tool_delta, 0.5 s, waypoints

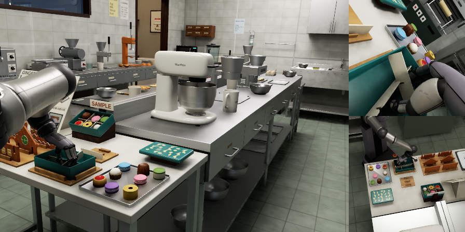R -341 416 932, 7 100 -3, 94 -7 -34, 29, tips 13 15 105, 17 57 105, 4 56 106, -11 57 102. Base. Camera 441, 1 25 97, 100 -4 0

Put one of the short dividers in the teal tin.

R535506448502502461493t500507500i500500500m500500500r500500500
